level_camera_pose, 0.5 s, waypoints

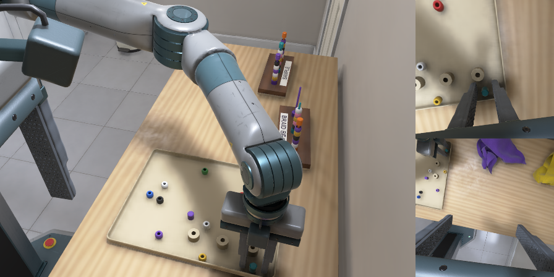R -161 286 170, 0 100 0, -18 0 -98, 128. L 89 636 350, 0 100 0, 96 0 -27, 30. Base. Camera 655, 0 68 74, 100 0 0
R460572293500600500482500402128 L522659337500600500596500473030 B500500500

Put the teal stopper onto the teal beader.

R460572293500600499482499402128 L522659337500600500596500473000
